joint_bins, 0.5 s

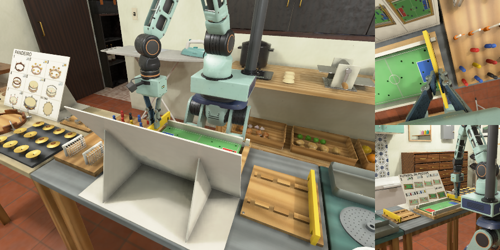R joints 7 24 -14 127 12 30 -30, 387 -126 902, 0 0 -100, -1 -100 0, 9. Torso joints 379. Base. Camera 960 274 1296, -79 -36 -50, -42 91 1

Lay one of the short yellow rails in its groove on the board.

129 131 129 128 129 125 127 0 128 128 128 128
